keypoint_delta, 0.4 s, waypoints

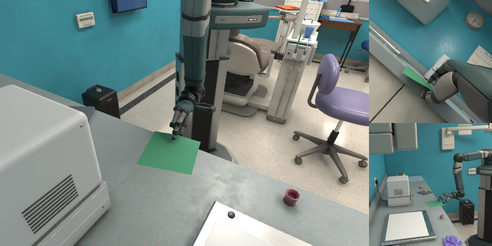R -8 448 560, -25 65 -72, -21 -76 -61, 15, tips 15 26 124, 15 68 125, 6 44 74. Camera 450, 2 58 82, 100 -4 0

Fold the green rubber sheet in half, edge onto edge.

R500494500497491493502509507t500508500i501491500m500500500
